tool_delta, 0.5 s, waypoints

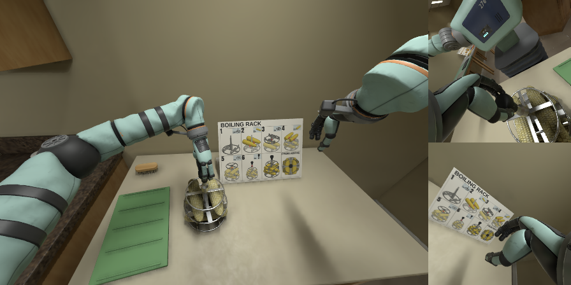R 271 217 298, 0 100 0, 26 0 97, 36, tips 13 15 105, 20 63 105, 5 64 105. L -32 351 309, 1 100 0, -49 0 87, 31, tips 15 -17 105, 20 -59 105, 5 -61 105. Base. Camera 1444, 0 60 80, 100 -1 0

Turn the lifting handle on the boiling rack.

R499500500500500500501t500500500m500500500 L500500500500501631485t499479494i499511497m500511497 B500500499
